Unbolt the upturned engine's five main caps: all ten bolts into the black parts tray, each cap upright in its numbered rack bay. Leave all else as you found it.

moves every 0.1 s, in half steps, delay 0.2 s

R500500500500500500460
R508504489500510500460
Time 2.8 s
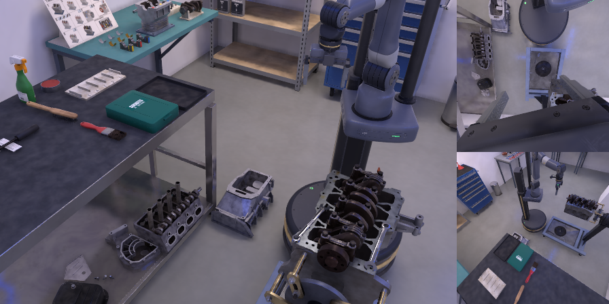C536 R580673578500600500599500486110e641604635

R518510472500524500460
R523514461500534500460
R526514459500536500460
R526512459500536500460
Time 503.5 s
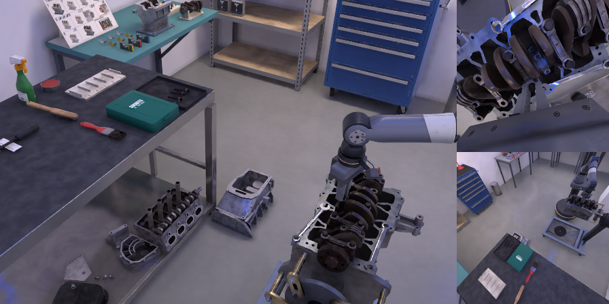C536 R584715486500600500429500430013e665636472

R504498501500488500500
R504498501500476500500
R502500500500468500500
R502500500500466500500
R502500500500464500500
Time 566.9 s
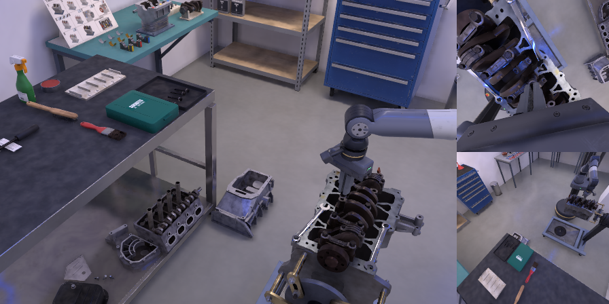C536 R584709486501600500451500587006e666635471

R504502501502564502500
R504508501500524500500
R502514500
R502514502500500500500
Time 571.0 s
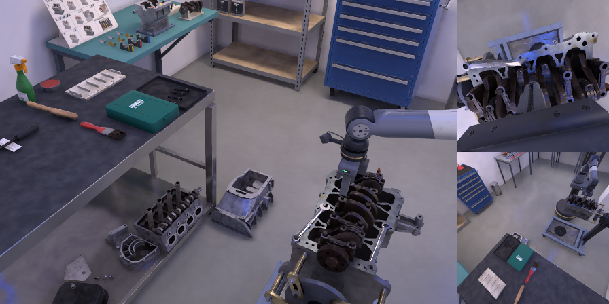C536 R584710486499600500537500593005e666635471

R504504501
R504492499500502498500
R504490501500514498500
R502492500500532500500
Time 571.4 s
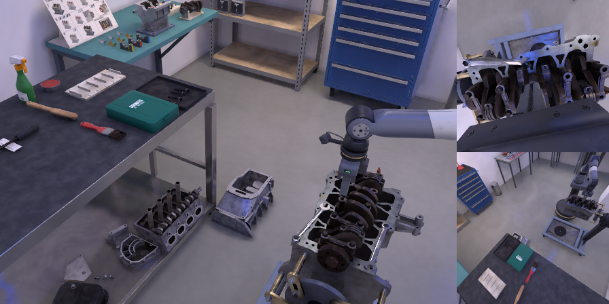C536 R584709486500600500538500592006e666635471

R502498502500566500500
R504498501500594500500
R504498501500606500500
R502496500500610502500
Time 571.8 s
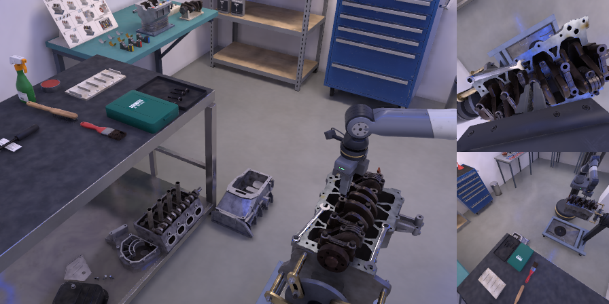C536 R584709486500600500581500559006e666635471

R502498500500610500500
R504498501500608500500
R502500500500610500500
R502498500500612500500
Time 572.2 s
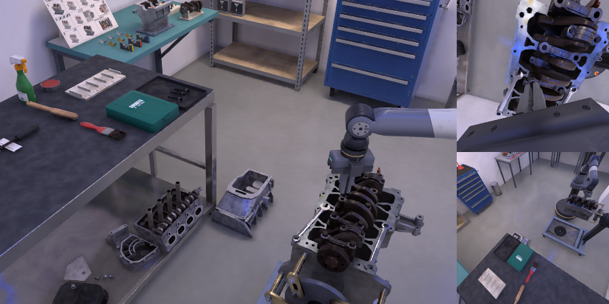C536 R584708486500600500598500480006e666635471

R502500500500610500500
R502498500500608500500
R504498501500610500500
R504498501500610500500
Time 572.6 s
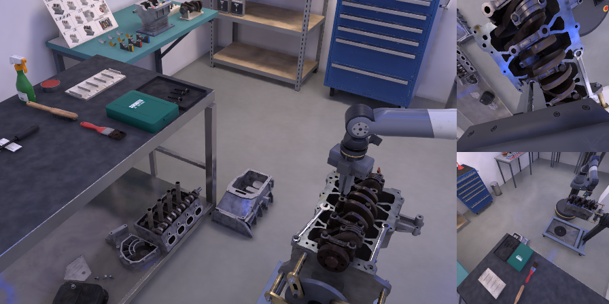C536 R584708486500600500561500421006e666635471

R504498501500610500500
R502498502500608500500
R502498502500610500500
R504498501500610500500
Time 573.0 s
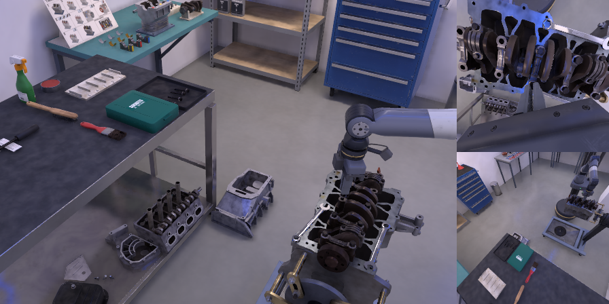C536 R584708486500600500484500401006e666635471

R504498501500610500500
R502498500500610500500
R502500500500610500500
R504500501500608500500
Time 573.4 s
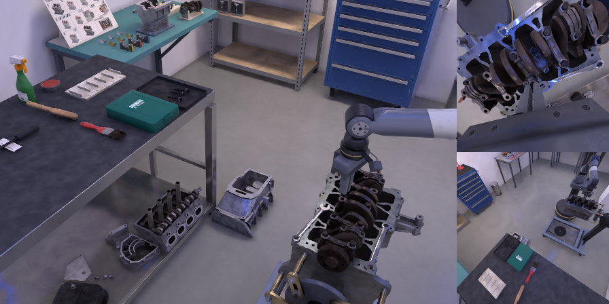C536 R584708486501600500416500445006e666635471

R504498501502610502500
R502496500502610502500
R502496498500608500500
R504498501498610500500
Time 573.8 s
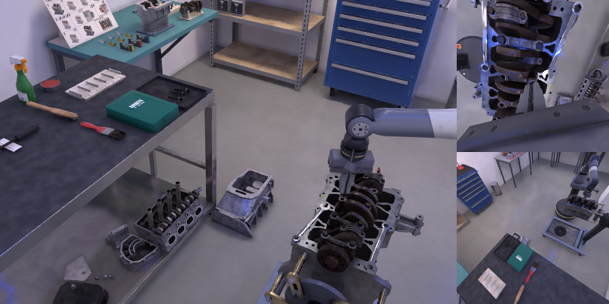C536 R584708486500600500403500523006e666634471

R504498501500608500500
R502498500500610500500
R502498498500610500500
R502500500500602500500
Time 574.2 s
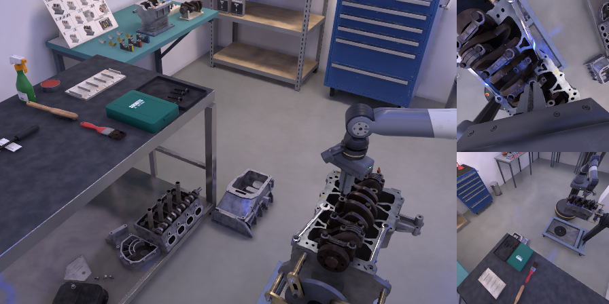C536 R584708486500600500460500591006e666635471

R502502500502566500500
R502506502
R502512500
R504516501500500502500
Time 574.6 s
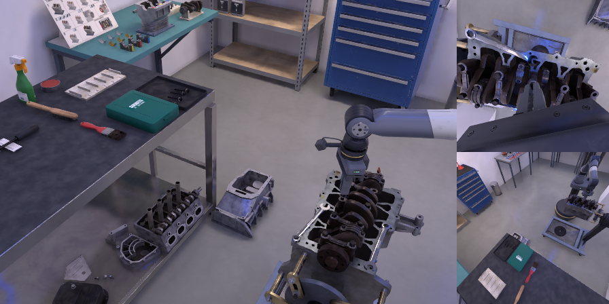C536 R584709486500600500498500600006e666635471

hold
hold
R504516501498484498500
R504516501498464498500
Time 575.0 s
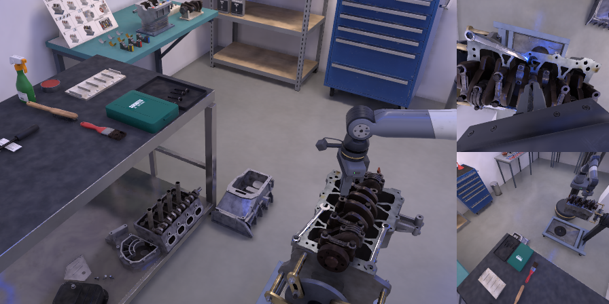C536 R584710486499600500498500600006e666634471

R504516501500432498500
R504516501500404498500
R504516501500390498500
R502516500500388498500
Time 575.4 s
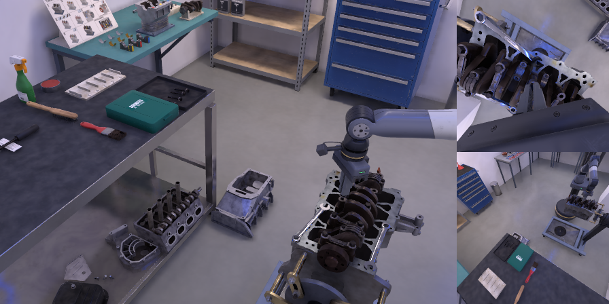C536 R584710486499600500453500589006e666635471

R502516500500388498500
R502516500500390498500
R502516500500388500500
R502516500500386500500
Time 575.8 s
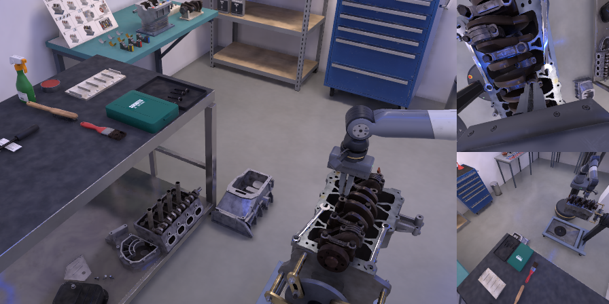C536 R584709486500600500404500527006e666635471

R502516500500390498500
R502516500500388498500
R502516500500388498500
R502516500498390498500
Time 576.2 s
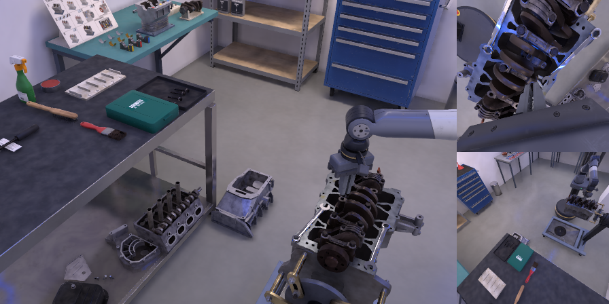C536 R584709486500600500421500439006e666635471

R502516498498388498500
R502516498500388500500
R502516498500388500500
R502516498500390498500
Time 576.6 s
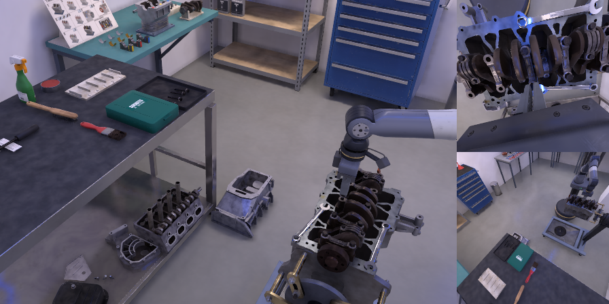C536 R584709486499600500481500402006e666635471

R502516498500388498500
R504516499500386498500
R502516498498390498500
R502516498498388498500
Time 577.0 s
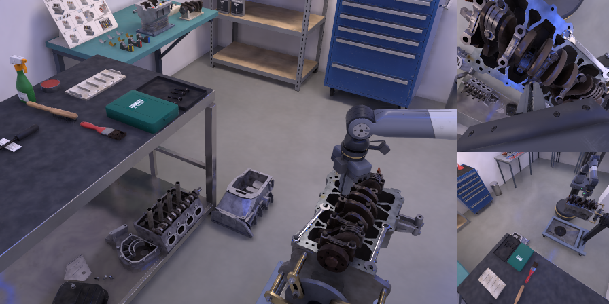C536 R584709486499600500566501425005e666634471

R502516498500388498500
R502516498500390500500
R502516498500388500500
R502516498500386498500
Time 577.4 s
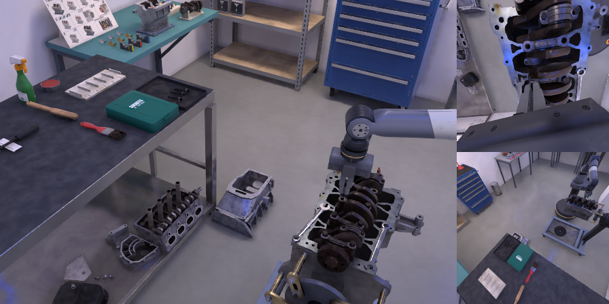C536 R584709486499600500599501486005e666635471

R504516499500388498500
R504516499500388498500
R504516499498386498500
R504516499498396498500
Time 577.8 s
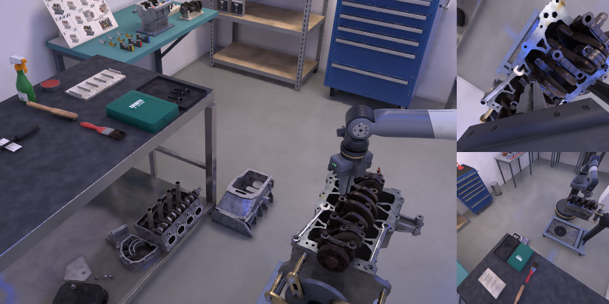C536 R584709486499600501577500564006e666635471

R504516499500434498500
R504516499500476500500
hold
R504516499498498498500
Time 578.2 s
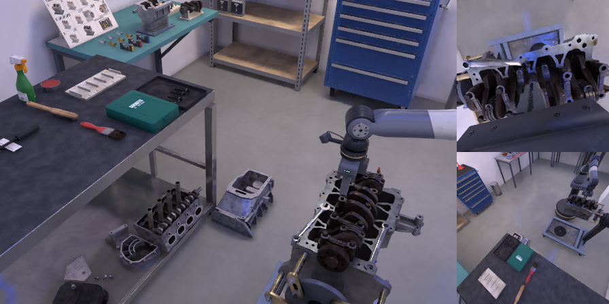C536 R584709486499600501538500593006e666635471

hold
hold
R504504499
R504494501500502498500
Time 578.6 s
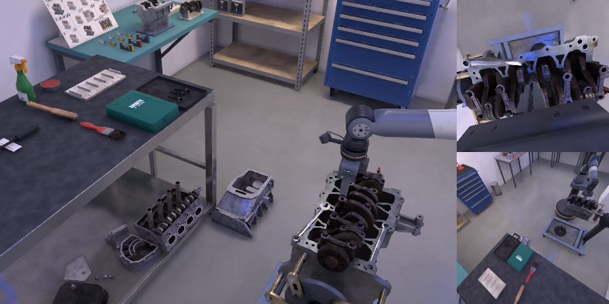C536 R584709486499600500537500593006e666635471

R504492501500516500500
R502492500500534500500
R502496500500566500500
R502498500500594500500
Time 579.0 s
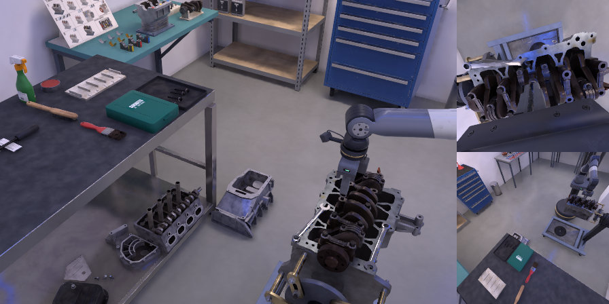C536 R584708486500600500549500587006e666635471

R504498501500606500500
R504498501500608500500
R504498501500610502500
R504498501500608502500
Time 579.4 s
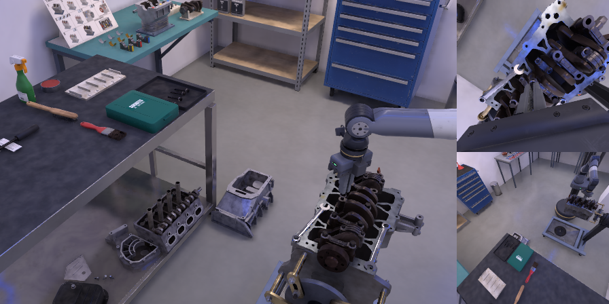C536 R584708486501600500595499531006e666635471

R504498501500610500500
R502500498500610500500
R502498498500610500500
R504498501500610500500
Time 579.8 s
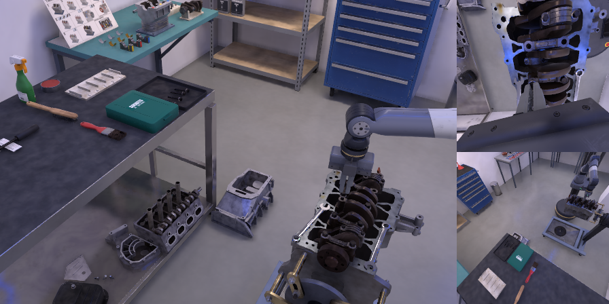C536 R584708486500600500582500443006e666634471

R504498503500610500500
R502498502500608500500
R502498502500612500500
R502498500500610500500
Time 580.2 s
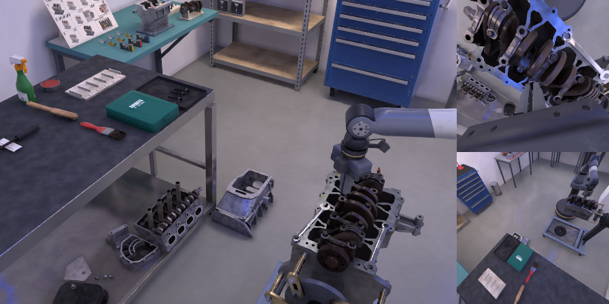C536 R584708486500600500525500403006e666635471

R504498501500608502500
R504498501500610502500
R504498501500610500500
R502500500500610500500
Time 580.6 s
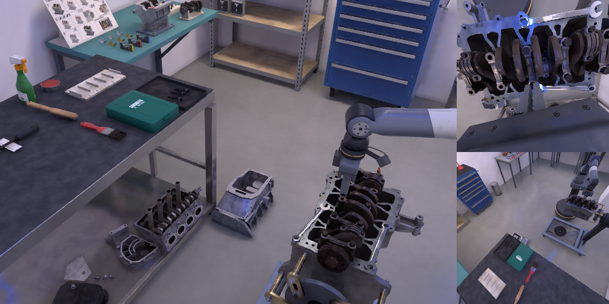C536 R584708486500600500445500416006e667634471

R502500500500610500500
R502498500500610500500
R502498500500608502500
R502498498500608502500
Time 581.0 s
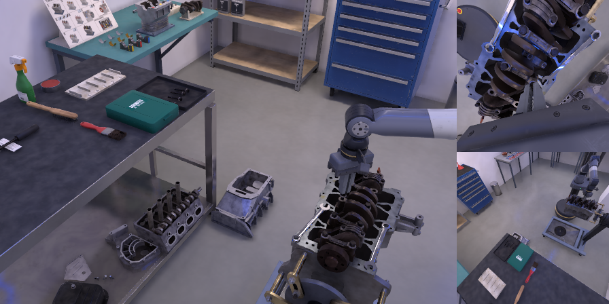C536 R584708486501600500401501483006e666635471

R504496499500610500500
R502498500500608500500
R502498500500608500500
R504498501500610500500
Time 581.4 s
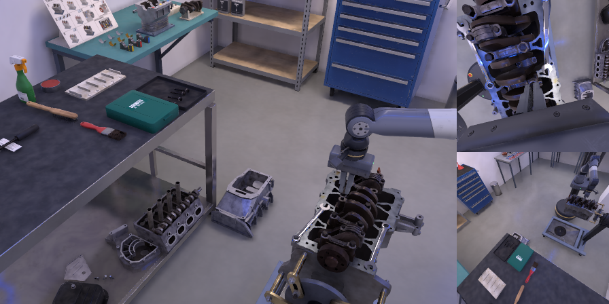C536 R584708486500600500420500560006e666635471

R504498501500610500500
R502500500500602500500
R502504500500562500500
R504508501500522500500
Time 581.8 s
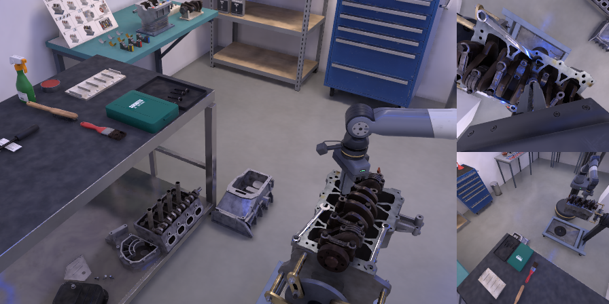C536 R584708486500600500488500599006e666635471

R504512501
R504514503
R504516503500500500500
hold
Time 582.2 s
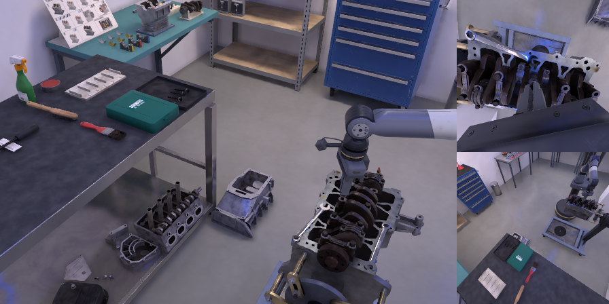C536 R584709486500600500498500600006e666635471

hold
R504516501500484498500
R504516501500464498500
R504516501500432498500
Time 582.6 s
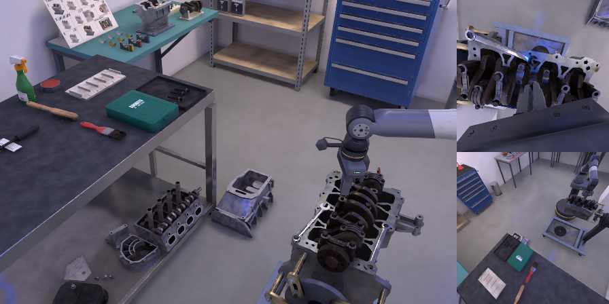C536 R584709486499600500490500600006e666635471

R502516500500404498500
R502516500500390498500
R502516500498388498500
R502516500498388498500
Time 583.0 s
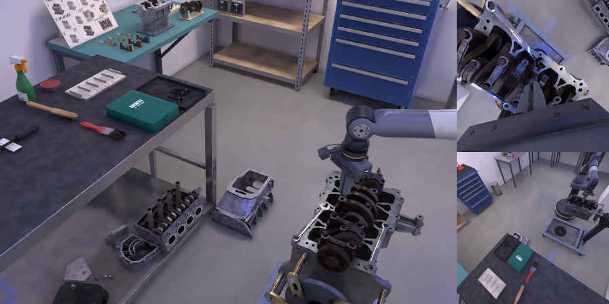C536 R584709486500600501437499578006e666635471

R502514500498388500500
R502516500500388500500
R502516500500386498500
R500516500500386498500
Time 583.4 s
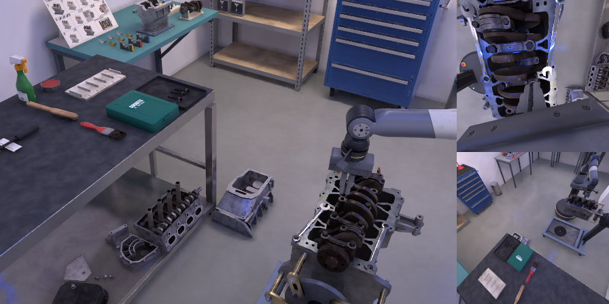C536 R584709486499600500400499507005e667634471

R502514498500388498500
R502514498500388498500
R502514498498388498500
R502514498498388498500
